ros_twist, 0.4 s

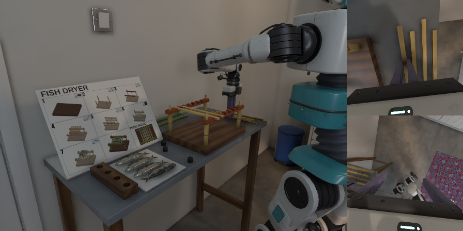R 340 -272 263, 0 0 -100, -77 -64 0, 128. L 523 118 30, 0 0 -100, 55 -83 0, 14. Base. Camera -530 732 412, 92 -25 -31, -27 -96 0

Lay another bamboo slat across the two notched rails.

right_twist: {linear: {x: 0.000, y: 0.000, z: 0.000}, angular: {x: 0.00, y: 0.00, z: 0.00}}
right_gripper: {position: 0.128}
left_twist: {linear: {x: -0.026, y: 0.032, z: 0.202}, angular: {x: -0.03, y: -0.02, z: 0.00}}
left_gripper: {position: 0.000}
cmd_vel: {linear: {x: 0.000, y: 0.000}, angular: {z: 0.000}}
